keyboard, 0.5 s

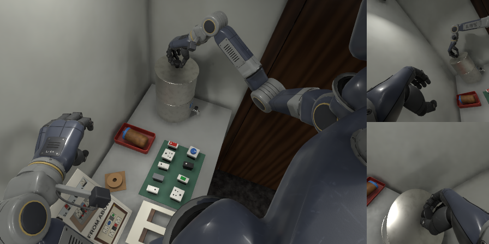R 32 616 733, 0 100 0, -88 0 47, 23, tips 16 28 124, 22 65 125, 4 66 125, -13 61 122, -28 62 109. L -179 466 268, 0 87 50, 0 50 -87, 43, tips 15 -18 124, 21 -76 125, 4 -76 126, -12 -77 122, -27 -79 109. Base. Camera 1638, 7 81 58, 100 -9 0

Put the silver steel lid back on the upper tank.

R> f4 w1 thumb -3 -36 15 index 2 23 8 middle -1 17 6 ring 0 2 0 little 0 2 0
